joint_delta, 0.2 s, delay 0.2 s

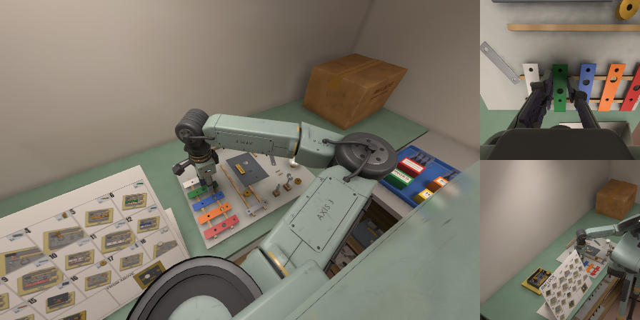R joints 83 98 -85 129 -81 89 -44, 576 -114 39, 0 0 -100, -100 0 0, 25. Torso joints 616. Base. Head -30 48. Camera 224 -39 544, 58 -34 -74, -50 -87 0

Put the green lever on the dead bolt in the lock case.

R501511522496523511498494 B500500500
